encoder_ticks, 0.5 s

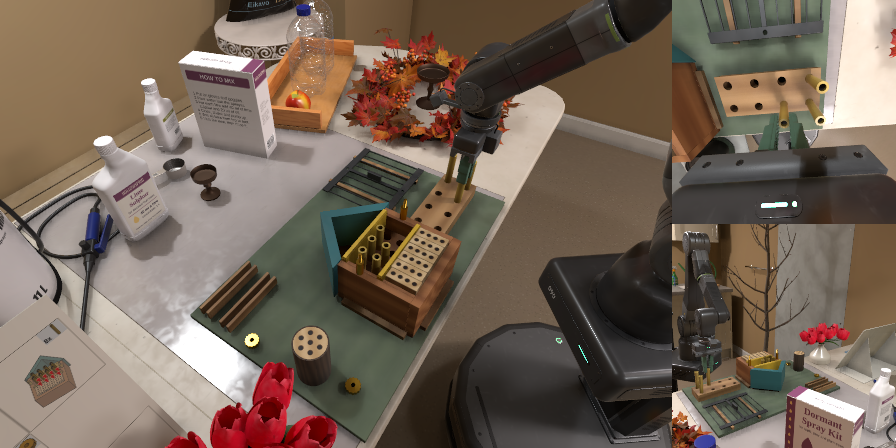R joints 39 26 107 0 48 0, 311 -284 117, 0 0 -100, -62 -78 0, 14. Torso joints 380. Camera 610 354 671, -3 -69 -73, -100 7 -2
2487,2339,3262,2047,2593,2047,14,380

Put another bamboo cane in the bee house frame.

2487,2313,3251,2047,2630,2047,8,380
